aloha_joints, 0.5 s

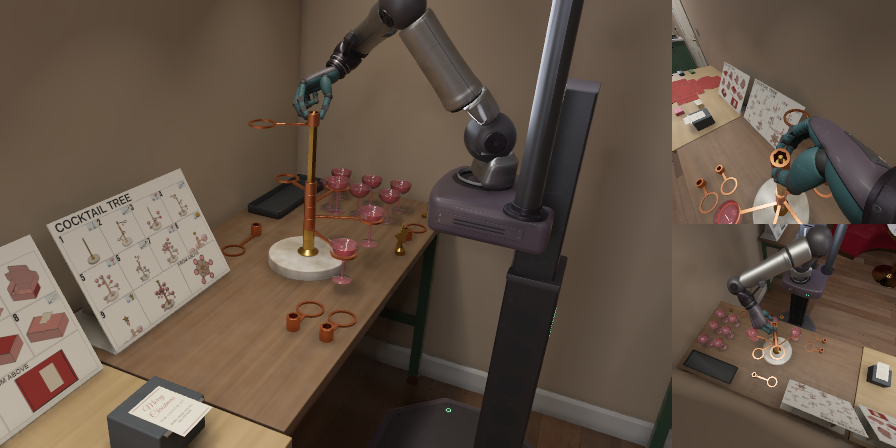R joints -25 40 -67 97 82 97 -75, 506 7 423, -27 50 -82, 87 49 1, 23, tips 14 27 124, 23 66 126, 6 66 125, -10 43 56, -22 42 51. Torso joints 783. Base. Camera -152 1326 775, 37 -84 -41, -90 -42 6
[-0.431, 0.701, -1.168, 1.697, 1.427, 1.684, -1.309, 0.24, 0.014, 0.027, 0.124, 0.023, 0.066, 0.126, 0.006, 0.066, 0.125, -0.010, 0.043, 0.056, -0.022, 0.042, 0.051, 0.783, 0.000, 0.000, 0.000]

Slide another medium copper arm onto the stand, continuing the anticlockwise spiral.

[-0.412, 0.729, -1.136, 1.726, 1.447, 1.664, -1.359, 0.09, 0.018, 0.058, 0.113, 0.021, 0.049, 0.120, 0.005, 0.051, 0.119, -0.010, 0.043, 0.055, -0.021, 0.042, 0.051, 0.783, 0.000, 0.000, 0.000]
